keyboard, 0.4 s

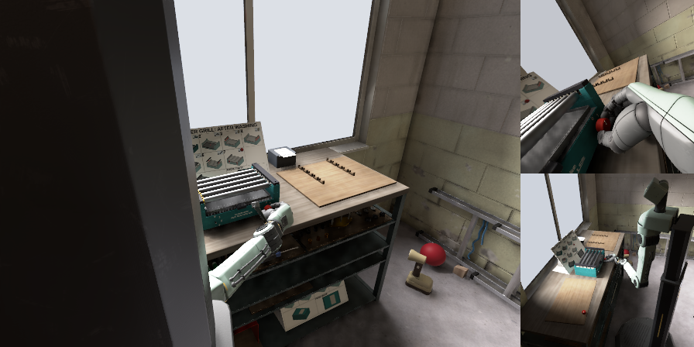R 28 601 887, -40 41 82, 88 -5 46, 20, tips 19 37 148, 30 79 149, 8 74 149, -14 52 67. Base. Camera 633, 0 44 90, 100 1 0

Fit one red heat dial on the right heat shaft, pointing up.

> a1 f1 w4 x15 middle 0 -1 0
